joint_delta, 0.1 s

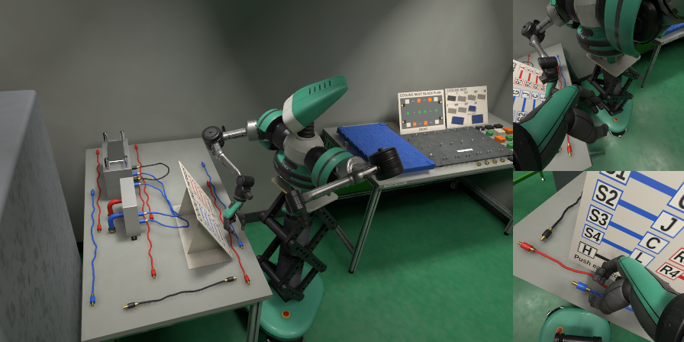R joints 75 38 -97 127 -137 76 -63, 351 7 921, -18 37 -91, 93 -23 -28, 28, tips 15 25 124, 24 68 125, 6 68 125, -10 41 66, -22 39 60. L joints -2 132 0 117 -20 88 94, 254 291 1143, -35 20 -92, 32 94 9, 29, tips 15 -25 124, 24 -69 125, 7 -68 125, -10 -40 66, -21 -39 60. Torso joints 321. Base. Camera 1078 1035 2093, -51 -65 -56, -82 57 8

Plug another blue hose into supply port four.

R498494495500483505508500t500500500m500500500r500500500l501500500 L500500500500500500500501t500500500i500500500m500499500r500500500l500499499 B500500500
